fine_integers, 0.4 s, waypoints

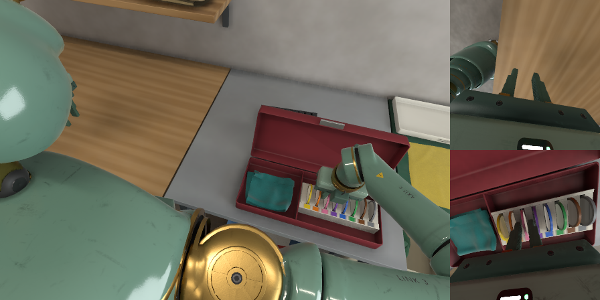R 399 -457 62, 20 -2 -98, -11 -99 0, 15. L 448 309 157, -1 0 -100, 100 -5 -1, 30. Base. Camera 9 -239 686, 61 12 -78, 20 -98 1
39939,-45699,6194,31112,-1685,3140,1481,44766,30929,15706,-22707,-21670,130,3020,0,0,0

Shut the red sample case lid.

41435,-45169,13310,30978,-1679,4063,1481,44782,30948,15693,-22708,-21671,134,3020,22,19,-2
